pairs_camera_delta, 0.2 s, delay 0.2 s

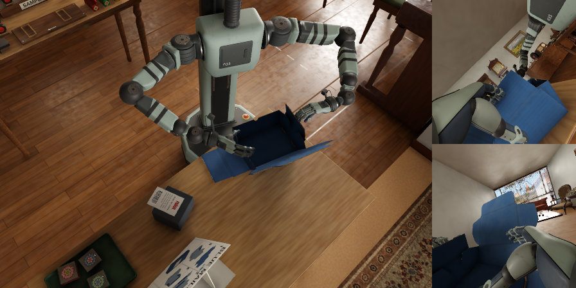R 119 -14 1348, 88 -18 44, 44 65 -62, 81, tips 13 -18 99, 18 96 100, 3 97 101, -11 97 98. L 358 -107 1425, -64 62 45, 65 13 75, 73, tips 12 4 105, 18 -82 105, 4 -82 105, -11 -82 102. Base. Camera 2017, 1 -54 -84

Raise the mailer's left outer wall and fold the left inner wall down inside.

R: position x=+6 y=+7 z=+13 rotation rx=-0.9 ry=-0.2 rz=-1.1 thumb thumb_x=+0 thumb_y=-8 thumb_z=-5 index index_x=+0 index_y=+9 index_z=-6 middle middle_x=+0 middle_y=+9 middle_z=-6 ring ring_x=+0 ring_y=+8 ring_z=-6 | L: position x=+0 y=+0 z=+0 grip=+1 thumb thumb_x=+0 thumb_y=+0 thumb_z=+0 index index_x=-1 index_y=-1 index_z=+0 middle middle_x=+0 middle_y=+0 middle_z=+1 ring ring_x=+0 ring_y=+0 ring_z=+0 | base forward=+0 left=+0 turn_left=+0.0
